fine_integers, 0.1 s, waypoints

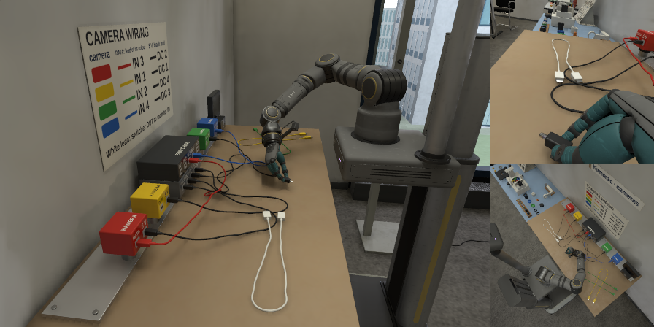R 342 131 31, -51 25 -82, 44 90 -1, 1, tips 15 30 104, 13 49 106, 6 38 53. Base. Camera 331 1072 495, 13 -90 -41, -99 -14 1
34195,13066,3126,-5801,-24785,-1741,94,1523,2981,10433,1325,4914,10557,564,3757,5283,0,0,0

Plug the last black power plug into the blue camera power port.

33237,10836,3454,-1894,-25278,-503,0,1618,4098,10088,1487,3802,10153,563,3766,5262,-8,-63,0
